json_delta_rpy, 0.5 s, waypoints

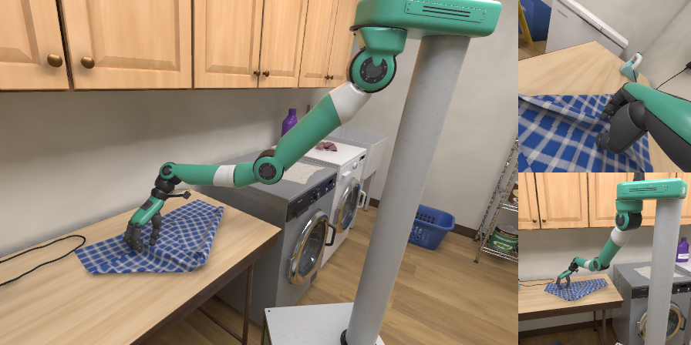R 743 -102 779, 4 4 -100, 71 70 6, 30, tips 22 32 154, 30 83 155, 6 83 155. Camera 517 780 1393, -17 -92 -35, -99 15 8

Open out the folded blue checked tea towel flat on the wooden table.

{"arm": {"position": {"x": -3.1, "y": 1.9, "z": 10.3}, "rotation": {"roll": -0.2, "pitch": 1.1, "yaw": 0.0}, "thumb": {"thumb_x": 0.0, "thumb_y": 0.1, "thumb_z": 0.0}, "index": {"index_x": 0.0, "index_y": 0.4, "index_z": -0.2}, "middle": {"middle_x": 0.0, "middle_y": -0.1, "middle_z": 0.0}}}
